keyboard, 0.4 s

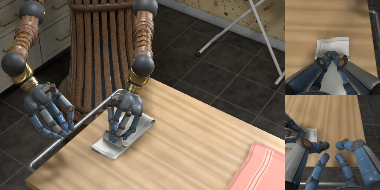R -241 1179 1144, 59 69 -42, -81 51 -29, 30, tips 0 -25 179, 25 0 179, 0 25 179, -25 0 179. L -74 1270 1205, -36 79 -50, -90 -43 -4, 4, tips 0 5 181, 8 -5 183, -1 -18 179, -17 -2 179. Camera 2167, 2 66 75, 100 -2 0

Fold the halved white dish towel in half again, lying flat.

L> a3 r1 s3 x3
